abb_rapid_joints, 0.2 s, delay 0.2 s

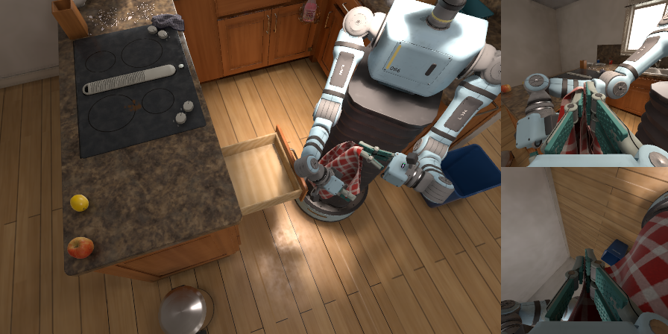R joints 45 -5 56 50 -104 -137, 467 3 1060, -17 77 -61, -53 -60 -60, 2. L joints 32 -5 92 87 -101 124, 394 -43 1232, -17 -98 -7, -98 17 0, 3. Torso joints 503. Camera 923 -159 1970, -39 -20 -90, -45 89 0
T_ROB_R: MoveAbsJ [44.9,-4.8,56.0,50.0,-104.2,-136.9], vmax, fine, tool0;
T_ROB_R: g_MoveTo 1.7;
T_ROB_L: MoveAbsJ [32.3,-5.2,91.7,86.9,-100.8,123.6], vmax, fine, tool0;
T_ROB_L: g_MoveTo 3.4;
Set_torso [502.6];

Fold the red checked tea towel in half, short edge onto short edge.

T_ROB_R: MoveAbsJ [45.2,-4.1,56.1,50.9,-104.4,-136.7], vmax, fine, tool0;
T_ROB_R: g_MoveTo 0.1;
T_ROB_L: MoveAbsJ [32.2,-4.9,92.0,87.3,-100.8,123.8], vmax, fine, tool0;
T_ROB_L: g_MoveTo 0.0;
